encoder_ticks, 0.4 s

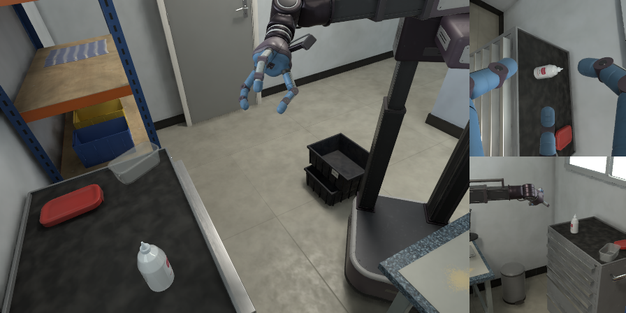R joints 62 93 93 59 -65 -18, 566 -550 423, 89 0 -46, 25 -85 46, 73, tips 0 -45 147, 38 22 146, -38 22 146. Torso joints 909. Camera 1066 -394 695, -71 -33 -62, -35 93 -10
2749,93,93,2724,1305,1846,73,0,-45,147,38,22,146,-38,22,146,909

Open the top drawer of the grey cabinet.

2805,98,98,2769,1432,2115,74,0,-45,146,39,22,146,-39,22,146,909
